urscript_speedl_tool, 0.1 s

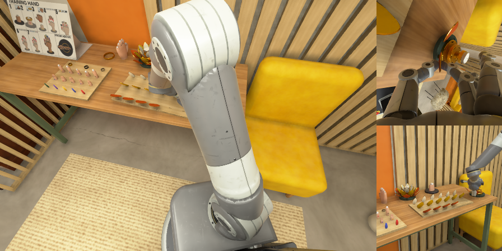R 93 613 532, 70 69 20, 66 -73 18, 0, tips 0 -12 175, 30 99 175, 0 8 178, -30 97 176. Base. Head -10 56. Camera 681, 0 83 56, 100 0 0

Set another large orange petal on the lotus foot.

speedl(in_tool([-0.008, -0.004, 0.029, 0.07, -0.02, 0.00]), a=5)
rq_move(254)
set_thumb([0.000, 0.000, 0.000])
set_index([0.000, 0.000, 0.000])
set_middle([0.000, 0.000, 0.000])
set_ring([0.000, 0.000, 0.000])
set_base([0.000, 0.000, 0.00])
set_head([0.00, 0.00])
